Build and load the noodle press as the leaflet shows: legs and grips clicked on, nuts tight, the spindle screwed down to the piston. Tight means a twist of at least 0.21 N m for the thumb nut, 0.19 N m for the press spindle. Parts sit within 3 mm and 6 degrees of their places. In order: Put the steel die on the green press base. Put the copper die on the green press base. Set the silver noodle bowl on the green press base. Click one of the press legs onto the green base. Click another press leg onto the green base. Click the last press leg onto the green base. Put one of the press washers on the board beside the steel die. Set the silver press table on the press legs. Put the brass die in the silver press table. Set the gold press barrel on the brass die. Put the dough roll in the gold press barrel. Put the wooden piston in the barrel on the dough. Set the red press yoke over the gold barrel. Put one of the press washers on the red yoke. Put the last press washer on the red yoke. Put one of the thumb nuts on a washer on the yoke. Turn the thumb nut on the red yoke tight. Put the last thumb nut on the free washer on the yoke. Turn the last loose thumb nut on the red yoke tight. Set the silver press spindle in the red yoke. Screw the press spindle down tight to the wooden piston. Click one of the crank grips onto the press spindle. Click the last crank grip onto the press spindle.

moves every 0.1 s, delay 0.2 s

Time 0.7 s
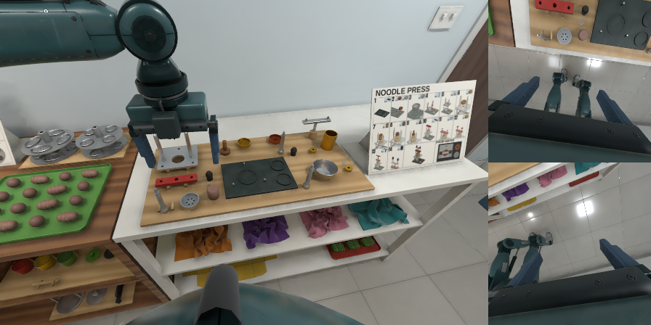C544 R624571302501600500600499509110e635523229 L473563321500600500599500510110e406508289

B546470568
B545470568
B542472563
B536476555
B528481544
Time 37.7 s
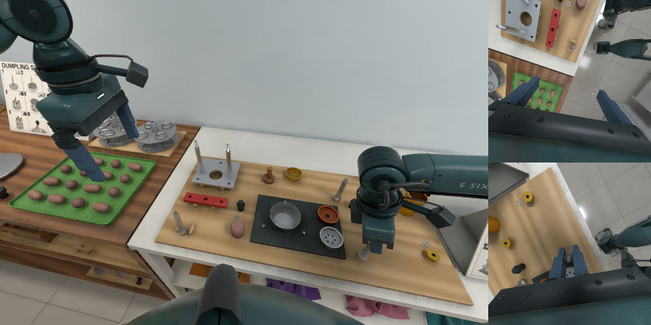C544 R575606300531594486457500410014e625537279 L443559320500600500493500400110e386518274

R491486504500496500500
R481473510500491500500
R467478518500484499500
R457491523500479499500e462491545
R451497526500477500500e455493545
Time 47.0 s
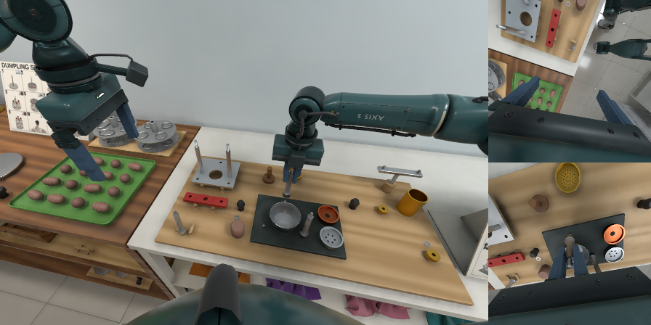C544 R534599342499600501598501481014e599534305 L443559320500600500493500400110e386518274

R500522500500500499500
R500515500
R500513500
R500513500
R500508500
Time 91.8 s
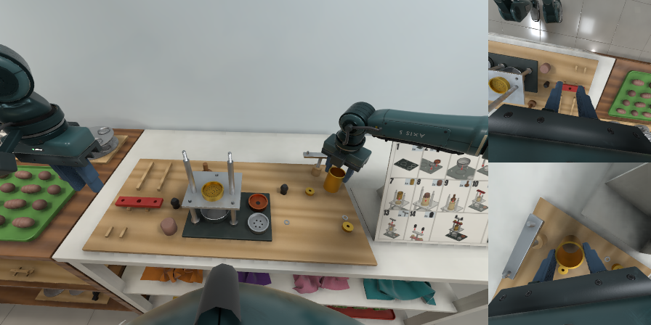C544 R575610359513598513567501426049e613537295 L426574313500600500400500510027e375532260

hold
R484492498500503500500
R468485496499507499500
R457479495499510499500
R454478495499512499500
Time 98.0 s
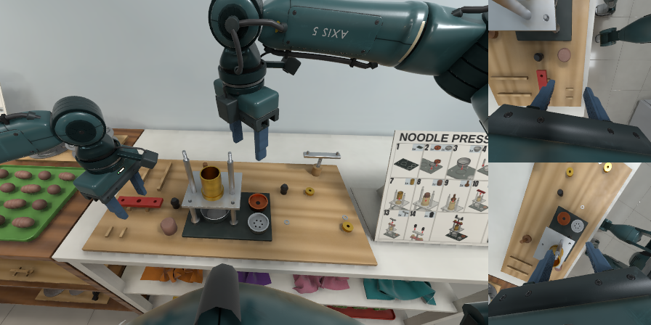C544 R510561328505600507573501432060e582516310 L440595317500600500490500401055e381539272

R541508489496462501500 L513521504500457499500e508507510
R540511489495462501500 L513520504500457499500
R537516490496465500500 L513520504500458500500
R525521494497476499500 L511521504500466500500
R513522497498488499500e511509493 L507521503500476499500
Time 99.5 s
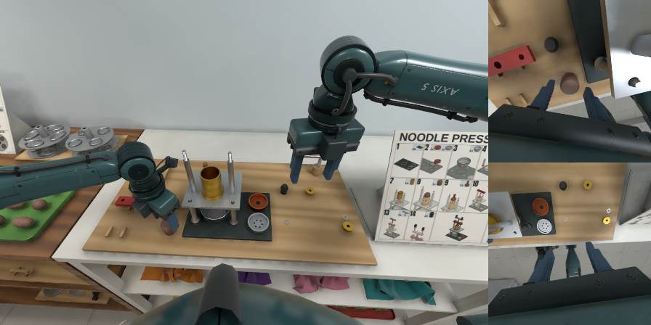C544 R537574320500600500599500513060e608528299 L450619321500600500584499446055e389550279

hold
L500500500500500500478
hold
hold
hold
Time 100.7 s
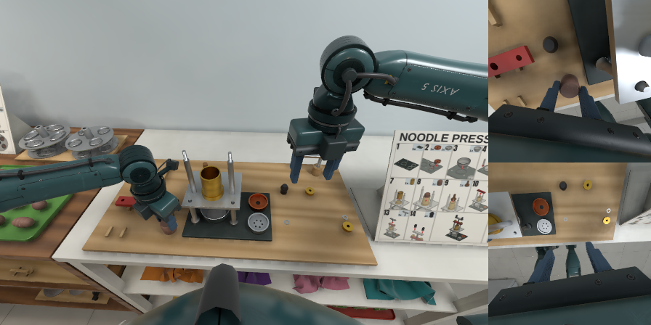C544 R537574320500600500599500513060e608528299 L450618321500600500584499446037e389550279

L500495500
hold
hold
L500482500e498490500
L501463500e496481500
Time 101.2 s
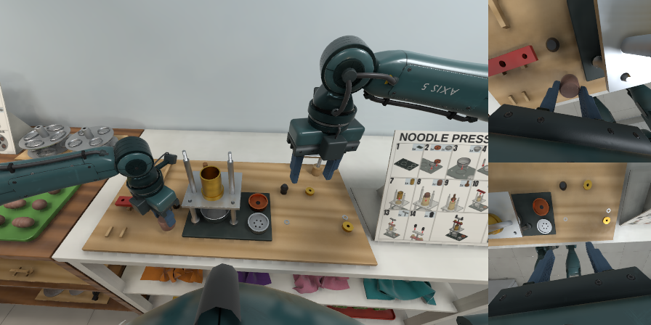C544 R537574320500600500599500513060e608528299 L450615321500600500584499446037e388549279

R500500500 L504451500e498477502
L508449500
L515449500
L523453500
L531457500500500501500
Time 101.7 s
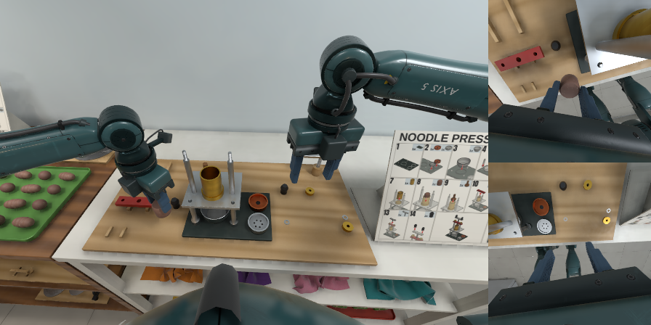C544 R537574321500600500599500513060e607528299 L453593321501600500584499446037e389538282

L536461500
L540464499e531477522
L541469502
L536482514
L528497527
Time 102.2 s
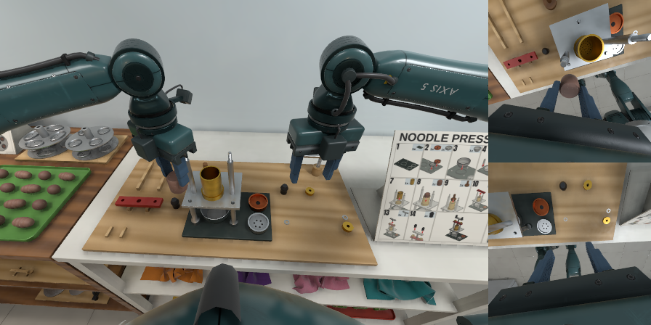C544 R537574320500600500599500513060e607528299 L469573320500600500584500446037e401529291

L516509530
L506515525
L501511514
L499504505501500500500
hold
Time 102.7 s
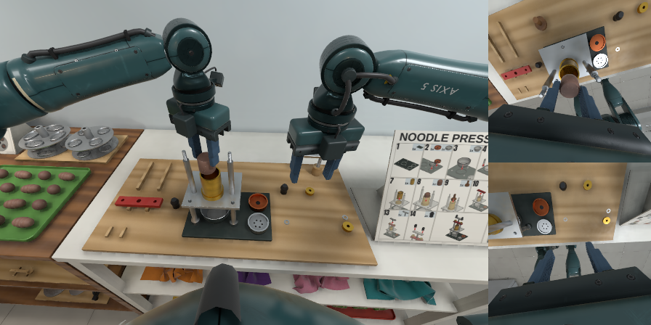C544 R537574320500600500599500513060e607528299 L481572332500600499584500446037e415528299

hold
L501504499
L502507499
L502509500
L501509500
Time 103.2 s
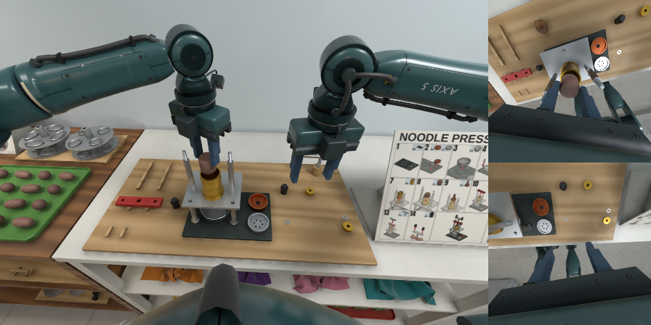C544 R537574320500600500599500513060e607528299 L481574333500600500584500446037e415529299

L500511500
L499513500
L500515500
L500513500
L500508500
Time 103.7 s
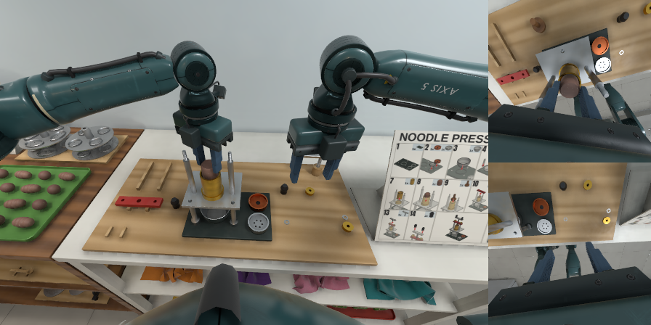C544 R537574320500600500599500513060e607528299 L482580333500600500584500446037e415533299

hold
hold
hold
L500499500500500500514
L500500500500500500510
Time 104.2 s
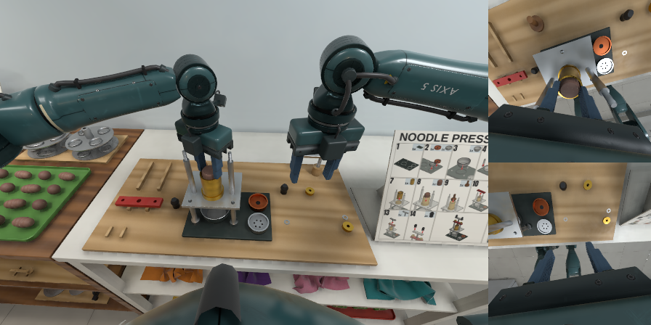C544 R537574320500600500599500513060e607528299 L482583333500600500584500446037e415534299

L500500500
hold
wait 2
L499485504
L497473510501502499500e502484500
L493481524503505498500
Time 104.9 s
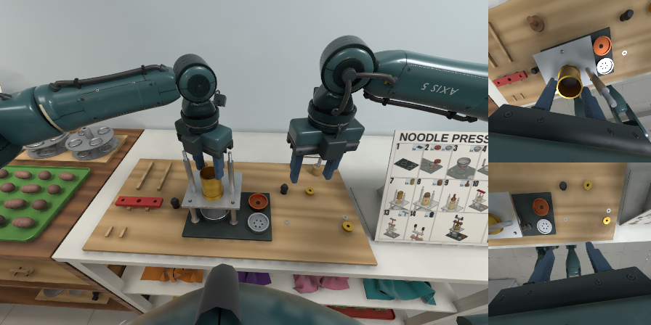C544 R537574320500600500599500513060e607528299 L481582333500600500584500446047e415533299

L488500538504507497489
L486512545504508497500
L486516546504508497500
L487518545505508497500
L488521543505508497500
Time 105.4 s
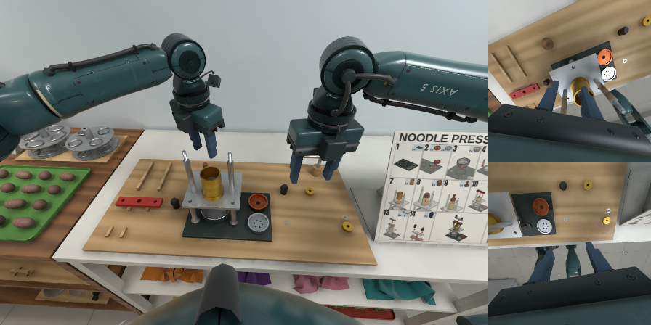C544 R537574320500600500599500513060e608528299 L477578348504600504579500438037e416532299

L489527539504507497500e511511504
L491534534503506497500
L493540526503504498500
L496543517502503498500
L498538509
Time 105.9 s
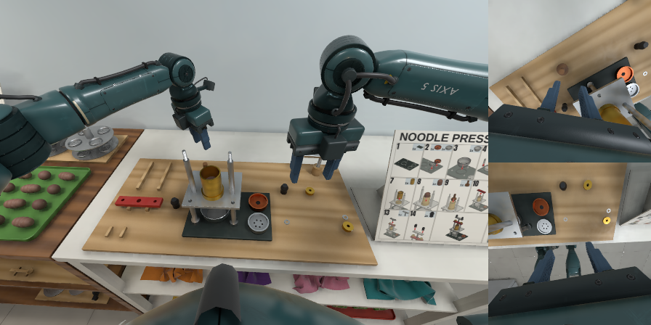C544 R537573320500600500599500513060e607528299 L470593370511599510569499428036e423541302

L500529504
L500516501501500500500
hold
hold
hold
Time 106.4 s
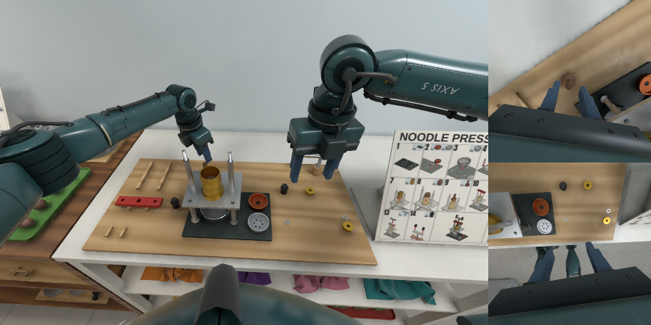C544 R537573320500600500599500513060e607528299 L469608374513599511568500426036e426548302

L499511499
L499522498501500500500
L499525498
L500521500
L501512500
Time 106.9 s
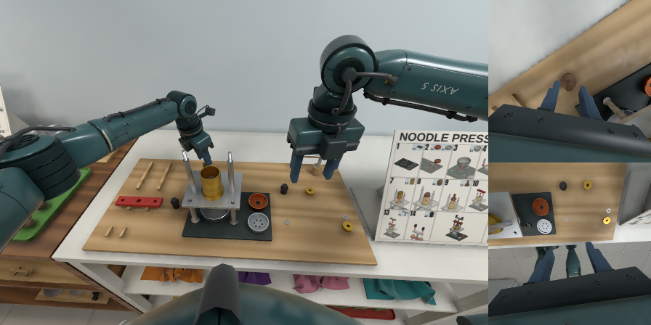C544 R537573320500600500599500513060e607528299 L469614373513598512568500426036e425551301

L501504500
L500500500
L500500500500500500473
hold
hold
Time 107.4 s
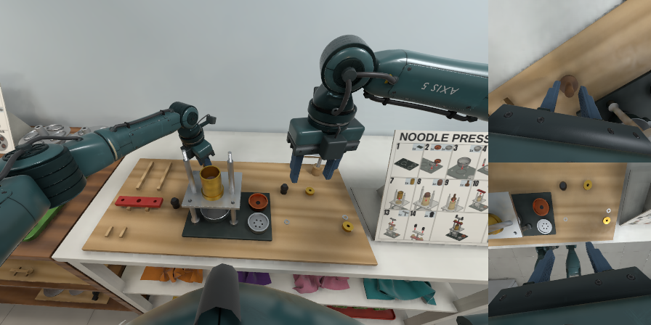C544 R537573321500600500599500513060e607528299 L469618373513598512568500426036e426553301

hold
hold
hold
L500499500
L500493500
L500487500e497490501
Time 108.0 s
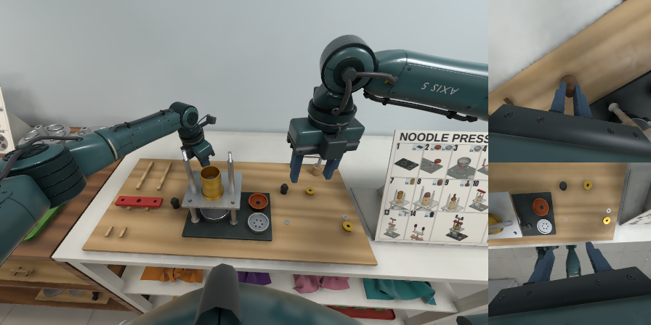C544 R537573320500600500599500513060e607528299 L469618373513598512568500426015e426553301

L500486500
L499488500
L499493500
hold
hold
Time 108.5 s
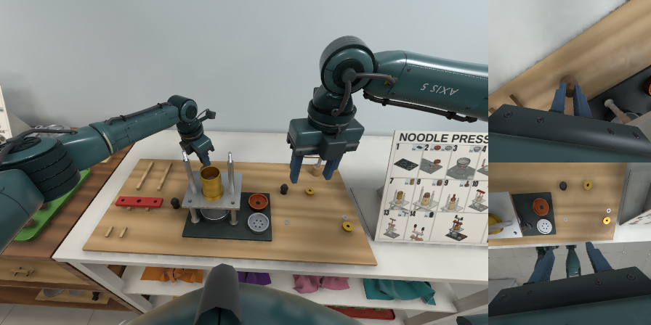C544 R537574320500600500599500513060e607528299 L469613373513598512568500426015e425549302

hold
hold
Le500492501
L501501499e500486502
Le501485503
L500500499e500486501
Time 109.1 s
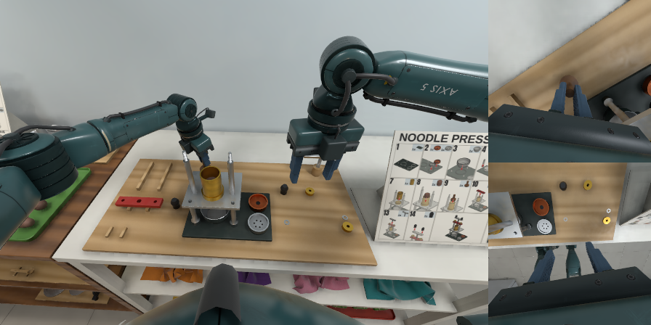C544 R537574321500600500599500513060e607528299 L469613373513598512568500427015e425549302

L499487499499495500500e498482500
L500470498500487500500e494477500
L501465497500476500500e492478499
L501470495500465499500e494479499
L502478494499459499500e499481499
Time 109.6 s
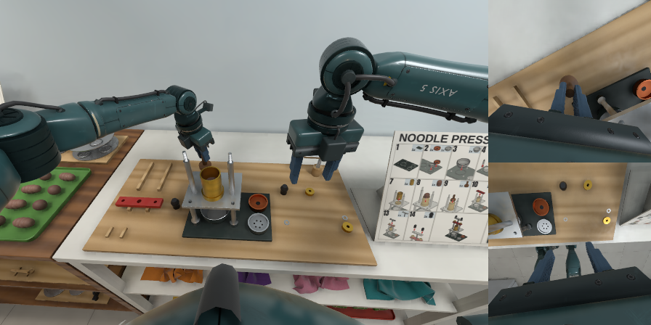C544 R537574320500600500599500513060e607528299 L469603373510598515581501441015e423537302

L501484493499458500500e504484501
L502489493499458500500e505488500
L502490493500457500500e507489501
L502492493500457500500e508490500
L502491493500458500500e510491501
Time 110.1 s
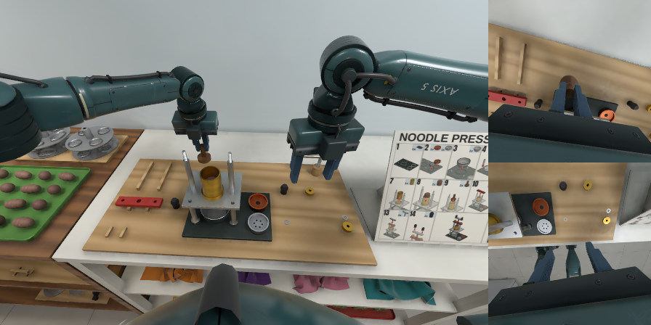C544 R537574321500600500599500513060e607528299 L470595369497598517599500515015e424528302

L501492492500458500500e510492501
L502491492500458500500e512491501
L502491492500458499500
L502491491500458499500
L502491491500458500500
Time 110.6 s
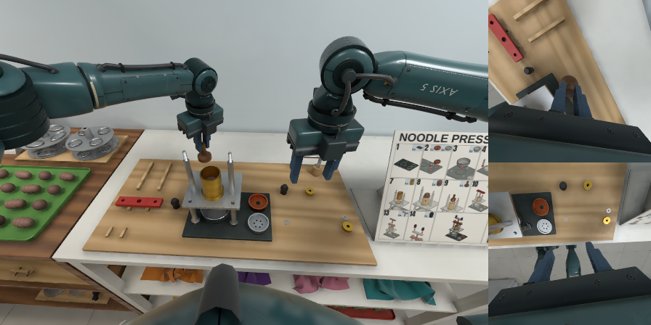C544 R537574321500600500599500513060e607528299 L471590365486598510560500580015e430524303

L503491491500457500500
L503492492500457500500e510495500
L503492492500458500500e509495500
L504491491500458500500e507496500
L504491491500458500500e504496499
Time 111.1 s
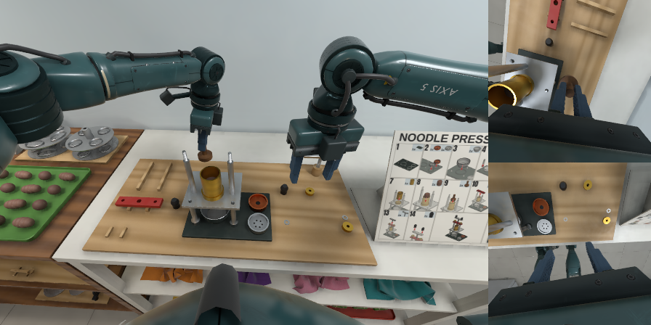C544 R537574320500600500599500513060e607528299 L472585361482598499492500600015e434523303

L503493493500466500500
L502496496500479500500
L502498497500486500500e502495499
L502499496500488500500e510478496
L501498496499488500500e518466492
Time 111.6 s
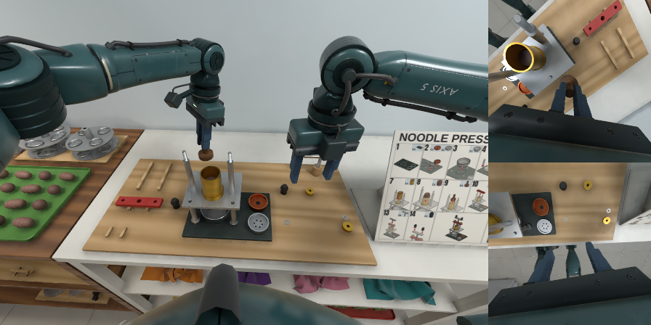C544 R537574320500600500599500513060e607528299 L474582357486598489436500577015e437520303

L500497497500487500500e523466491
L500497498500486500500e526472490
L500497499500486500500
L500497500500491500500
L500499500
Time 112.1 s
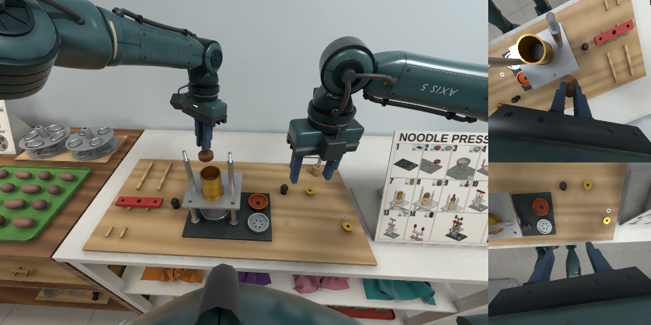C544 R537574320500600500599500513060e607528299 L475580356489598486420500560015e448505299

hold
hold
L501486494500509500500
L502473489500520500500e488483492
L504474484500530500500e478486493
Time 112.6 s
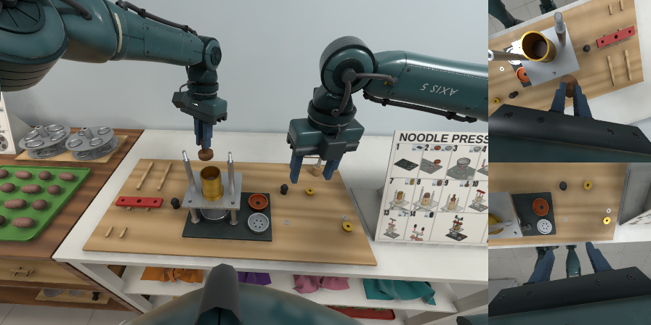C544 R537574320500600500599500513060e607528299 L475578355489598486421500561015e449503298

L505485481499537499500e472493495
L505491480499541499500e476493495
L505493479500541500500
L506493479500541500500
L506493479499541500500
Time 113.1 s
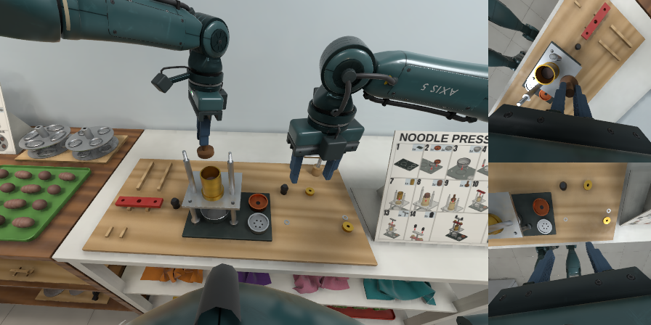C544 R537574320500600500599500513060e608528299 L477569345483598496477500597015e437497294

L506494479499540500500e486490491
L506497480499539500500e487491491
L505505484500531500500
L503512489500521500500
L502510494499510500500
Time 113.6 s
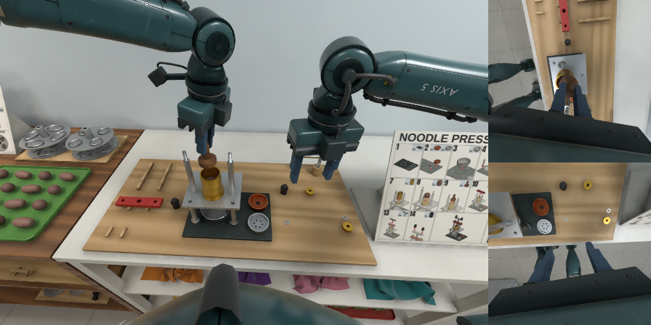C544 R537574321500600500599500513060e607528299 L481568334484598508546500589015e429492290

L501504498
hold
hold
L500504501
L500509502
L500511502
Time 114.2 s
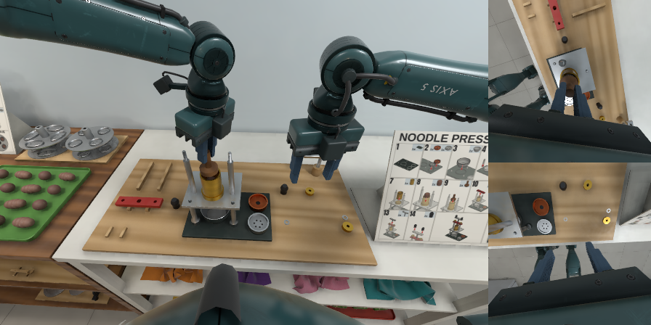C544 R537574321500600500599500513060e607528299 L481571333485598508554501584015e429494291

L500510501
L500512500
L500513500
L500514500
L500513500
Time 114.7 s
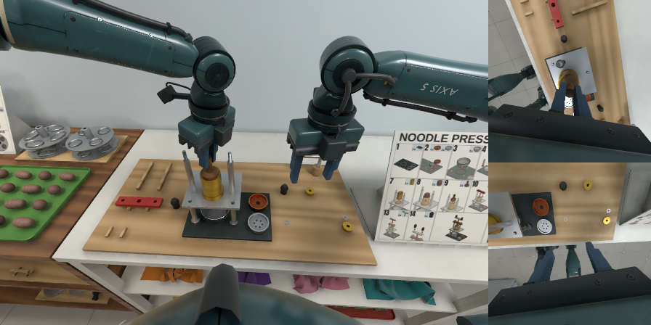C544 R537574321500600500599500513060e607528299 L481577334485598508554501584015e429497293

L500508500
hold
hold
hold
L500502500500500499514
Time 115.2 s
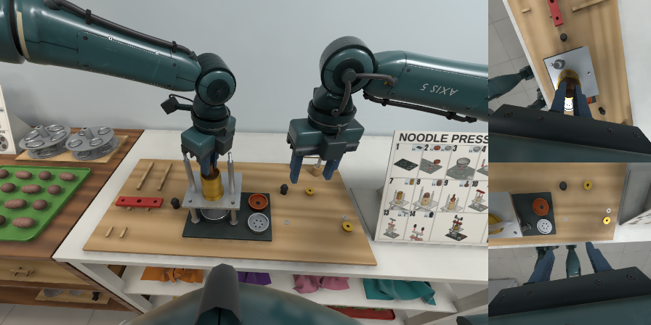C544 R537574321500600500599500513060e607528299 L481580334484598509553501585015e430498294

L500502500500500499513
hold
hold
hold
hold
L500481500e500490494
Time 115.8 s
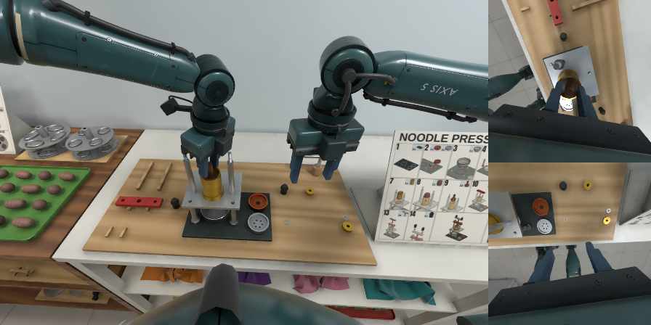C544 R537574320500600500599500513060e607528299 L481581334485599509553500585028e429498294

L499462500e498482488
L495450501500499500500
L488452502499497500520
L473470504498493498500
L458493505498489497500
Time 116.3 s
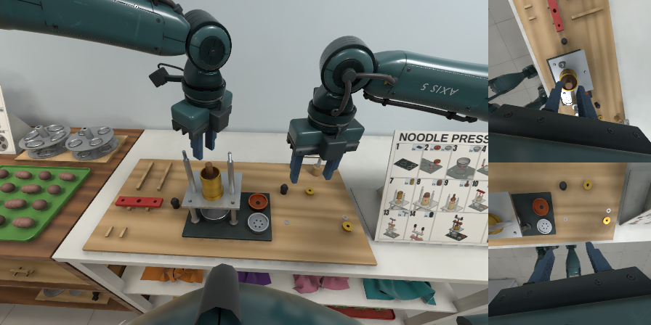C544 R537574321500600500599500513060e607528299 L480565334485599509553500585028e428492289

L451514506498488497500e465508491
L453526506498488497500e468512493
L455531506499489496500e469516494
L456532506499489496500e467523494
L455531506499488497500e466529494
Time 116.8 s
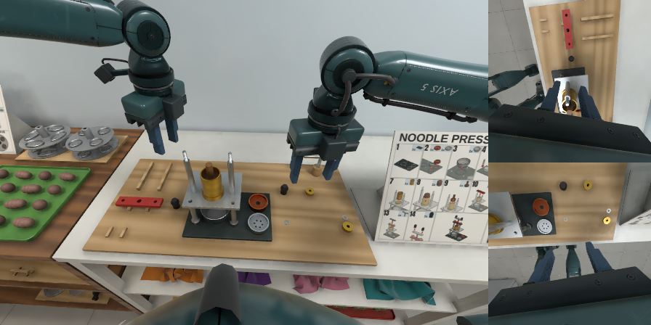C544 R537574321500600500599500513060e607528299 L457567336490599503535501594040e412494284

L456531506499488497500e468532494
L458533507500489497500e471532493
L460536506500490497500e477528493
L465541505500491497500e482529495
L472546505500493497500e486532498
